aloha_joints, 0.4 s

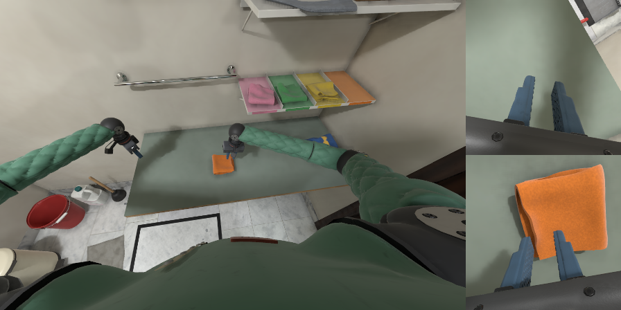R joints 41 37 -68 107 56 -82 62, 650 -75 846, 0 17 -99, 0 99 17, 26. L joints 46 62 -65 101 71 -77 -14, 705 431 900, 0 -6 -100, 77 64 -4, 22. Torso joints 854. Base. Head -9 54. Camera 135 -8 1602, 57 -9 -82, -15 -99 0
[0.810, 1.087, -1.141, 1.768, 1.233, -1.347, -0.245, 0.20, 0.724, 0.644, -1.186, 1.863, 0.973, -1.423, 1.075, 0.23, 0.854, 0.000, 0.000, 0.000, -0.151, 0.949]

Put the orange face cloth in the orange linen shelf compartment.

[0.810, 1.086, -1.141, 1.768, 1.233, -1.347, -0.244, 0.20, 0.705, 0.624, -1.205, 1.811, 0.944, -1.391, 1.057, 0.59, 0.854, 0.000, 0.000, 0.000, -0.152, 0.947]
